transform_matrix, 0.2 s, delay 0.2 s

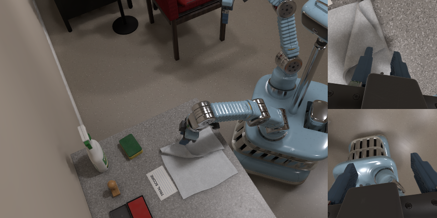R 425 -202 961, 0 0 -100, 0 -100 0, 94. L 419 559 968, 36 5 -93, 22 -98 3, 34. Camera 166 1154 2188, 26 -48 -84, -94 -34 -10
right matrix: 1.000 0.000 -0.001 0.425 0.000 -1.000 -0.001 -0.202 -0.001 0.001 -1.000 0.961; gripper: 0.094
left matrix: 0.907 0.216 0.362 0.419 0.213 -0.976 0.048 0.559 0.363 0.033 -0.931 0.968; gripper: 0.034

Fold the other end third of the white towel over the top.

right matrix: 1.000 0.000 0.000 0.425 0.000 -1.000 0.000 -0.202 0.000 0.000 -1.000 0.961
left matrix: 0.914 0.164 0.372 0.431 0.151 -0.986 0.063 0.559 0.378 -0.001 -0.926 0.963
